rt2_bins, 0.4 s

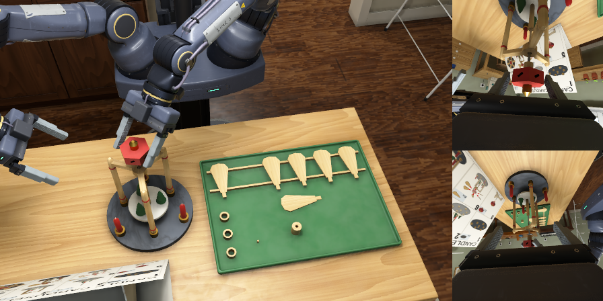R 537 -333 257, 9 70 -70, -99 12 -1, 110. L 562 -168 270, 50 -50 -71, 71 71 0, 74. Base. Camera 1182 -77 1082, -59 10 -80, 16 99 1

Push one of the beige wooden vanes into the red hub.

0 128 128 128 128 128 128 1 114 143 148 128 128 128 84 128 128 128
